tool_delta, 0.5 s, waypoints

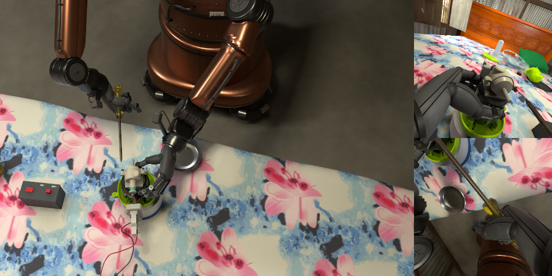R -171 1113 664, 96 28 10, -27 96 -5, 0, tips 29 46 96, 17 34 55, 5 33 55, -7 29 51. L -163 1135 454, -87 34 -35, -37 0 93, 56, tips 12 -3 104, 17 -71 106, 4 -72 105, -11 -74 102. Camera 1273, 1 89 45, 100 -1 0

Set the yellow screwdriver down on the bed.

R476503465472526483500t500502500i501503495m500502494r500504497 L500500500500500500485t502467495i499520497m500511498r500505500
